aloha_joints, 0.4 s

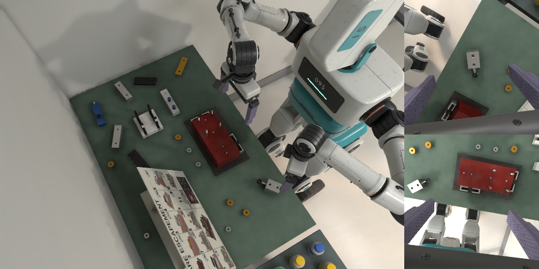R joints 124 19 -88 77 120 -109 64, 434 -76 1182, 0 0 -100, 0 -100 0, 128. L joints 118 45 -94 114 -65 97 17, 375 172 1058, 0 0 -100, 80 60 0, 128. Torso joints 339. Base. Camera 800 338 2118, -21 -37 -91, -86 52 -1
[2.067, 0.781, -1.636, 1.989, -1.131, 1.690, 0.298, 1.00, 2.171, 0.325, -1.530, 1.346, 2.097, -1.902, 1.124, 1.00, 0.339, 0.000, 0.000, 0.000]

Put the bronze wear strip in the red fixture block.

[2.068, 0.787, -1.634, 1.994, -1.131, 1.690, 0.298, 1.00, 2.170, 0.320, -1.531, 1.343, 2.096, -1.903, 1.125, 1.00, 0.339, 0.000, 0.000, -0.019]
